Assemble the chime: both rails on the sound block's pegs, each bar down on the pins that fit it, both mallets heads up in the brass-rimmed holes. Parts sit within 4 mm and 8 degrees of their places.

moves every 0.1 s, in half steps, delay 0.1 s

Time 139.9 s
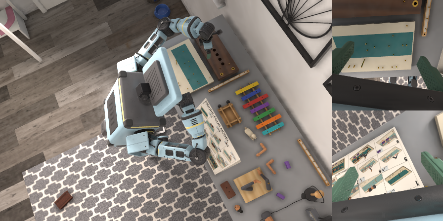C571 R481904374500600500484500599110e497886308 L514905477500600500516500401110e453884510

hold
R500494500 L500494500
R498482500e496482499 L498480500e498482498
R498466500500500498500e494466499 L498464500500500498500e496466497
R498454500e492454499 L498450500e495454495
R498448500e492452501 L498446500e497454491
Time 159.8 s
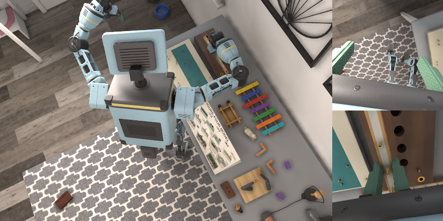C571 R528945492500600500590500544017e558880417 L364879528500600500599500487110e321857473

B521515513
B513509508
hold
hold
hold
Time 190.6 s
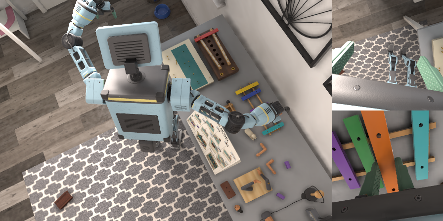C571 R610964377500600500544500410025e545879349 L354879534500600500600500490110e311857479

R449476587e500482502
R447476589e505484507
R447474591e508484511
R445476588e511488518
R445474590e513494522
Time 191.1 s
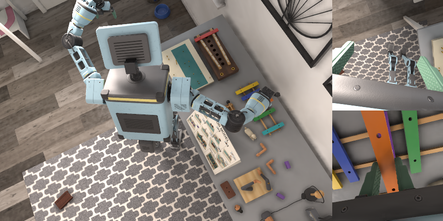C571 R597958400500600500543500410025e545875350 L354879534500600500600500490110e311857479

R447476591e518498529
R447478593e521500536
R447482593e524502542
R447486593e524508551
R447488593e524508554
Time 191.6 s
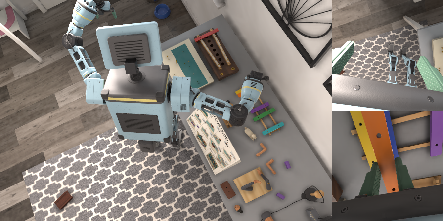C571 R582952426500600500543500410025e551874359 L354879534500600500600500490110e311857479

R445496590e524512563
R445498592
R445500592
R447500593
R447498593
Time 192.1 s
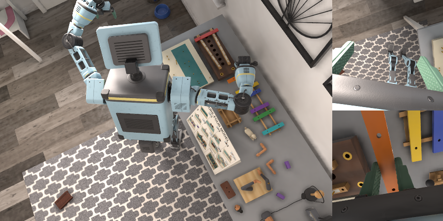C571 R567951451500600500543500410025e557877377 L354879534500600500600500490110e311857479

R445498592
R445500592
R445500592
R445500592e493508594
R445498592502502500500
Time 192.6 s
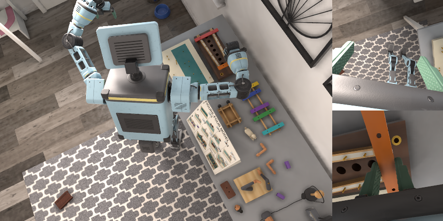C571 R552951477500600500543500410025e559882401 L354879534500600500600500490110e311857479

R447496593
R445502590500500500500
R445498592
R445496592
R447498593e454502594
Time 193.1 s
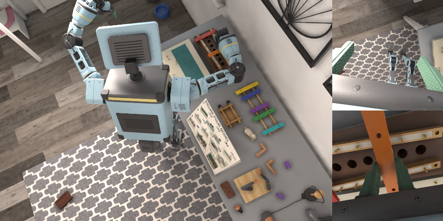C571 R537951502500600500543500410025e553884428 L354879534500600500600500490110e311857479

R447500593
R447504587
R453508576
R470522548
R489530520
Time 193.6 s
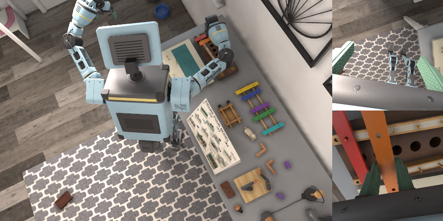C571 R523951526500600500543500410025e539886451 L354879534500600500600500490110e311857479

R499522504
hold
hold
hold
R500502500
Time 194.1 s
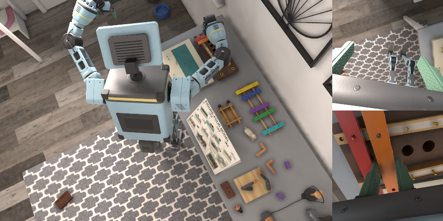C571 R521956529500600500543500410025e536888454 L354879534500600500600500490110e311857479

R500506500
R500510500
R498512500
R498516500
R500516500
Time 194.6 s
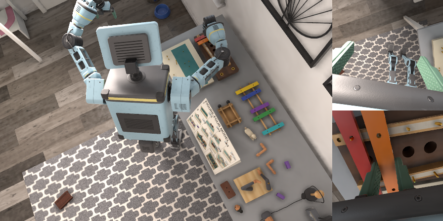C571 R521958529500600500543500410025e536889454 L354879534500600500600500490110e311857479

R500516500
R500514500
R500508500
R500502500
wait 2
R500502500500500500515
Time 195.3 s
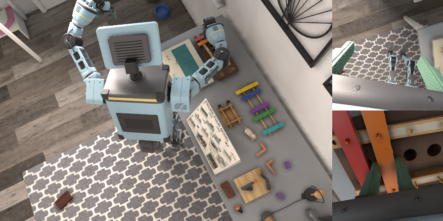C571 R521962529500600500543500410025e535891455 L354879534500600500600500490110e311857479

R500502500500500500507
hold
hold
R500488500
R498468500
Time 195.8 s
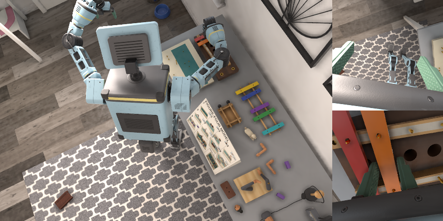C571 R521962529500600500543500410032e535891455 L354879534500600500600500490110e311857479

R508452489
R524448467
R542460442
R555480426
R562496417498502500500
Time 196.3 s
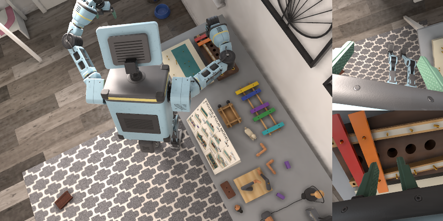C571 R527951520500600501543501410032e542886447 L354879534500600500600500490110e311857479

R562500417
R560500417500500500504
R560500417
R562502415
R563502413498500502500
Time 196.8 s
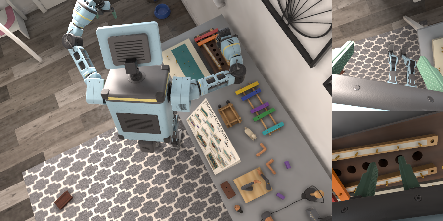C571 R544950497501600501542500409036e555884423 L354879534500600500600500490110e311857479

R562500415498500502504
R562500415
R562502417500500500503
R564508417
R564514417
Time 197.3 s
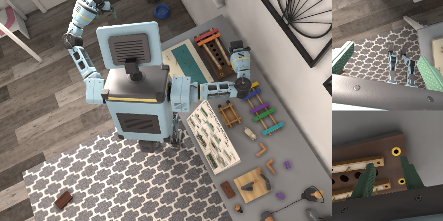C571 R561951473500600500542500409043e559881400 L354879534500600500600500490110e311857479

R562518417
R560524417
R560530418e493494444
R557532420e492498452
R555530426500502500500e491496458
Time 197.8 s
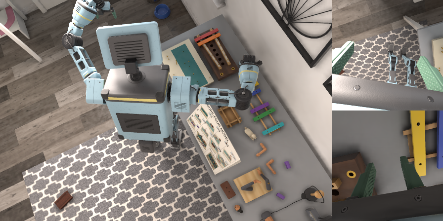C571 R578957450500600500542500409043e558877382 L354879534500600500600500490110e311857479

R547524437
R534516455
R520510475
R508506489
hold
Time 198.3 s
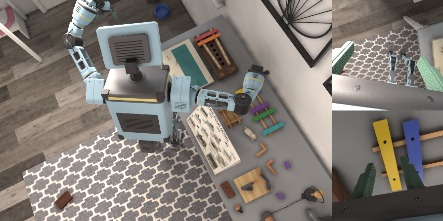C571 R588963438500600500542500409043e556876374 L354879534500600500600500490110e311857479

R500498500
hold
R500500500
R498504500
R487516494
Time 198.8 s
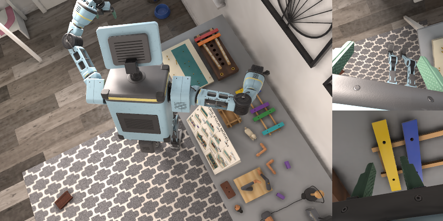C571 R588962437500600500542500409043e556876374 L354879534500600500600500490110e311857479

R477530490
R477542490
R483546491
R493542495
R498532498
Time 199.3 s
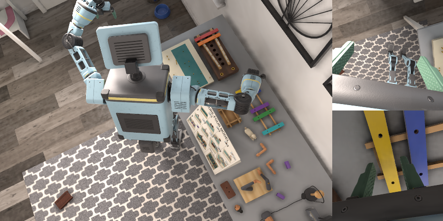C571 R583972435500600500542500409043e557876375 L354879534500600500600500490110e311857479

R500518500
hold
R500500500
R500500500500500500474
hold
hold
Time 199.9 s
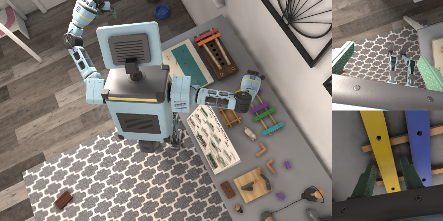C571 R583976435500600500542500409035e557877377 L354879534500600500600500490110e311857479

hold
R500496500
R500480500
R500460500
R500452500e494496475
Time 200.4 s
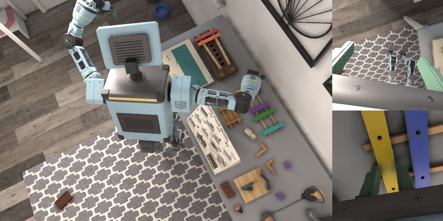C571 R583973435500600500542500409025e557877376 L354879534500600500600500490110e311857479

R500458502e495500479
R500476502
hold
hold
hold
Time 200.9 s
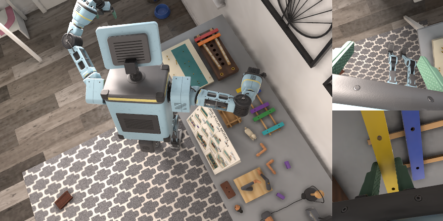C571 R583966435500600500542500409025e556876372 L354879534500600500600500490110e311857479

R490490515
R477482531
R463474551
R453468565
R449462575
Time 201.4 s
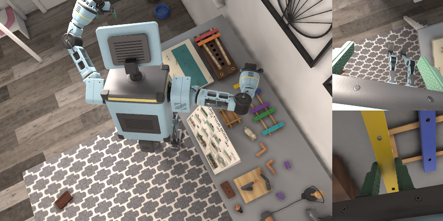C571 R577961444500600500542500409025e557876374 L354879534500600500600500490110e311857479

R447462579500498500500
R446464580
R446468580
R444476582
R444486584
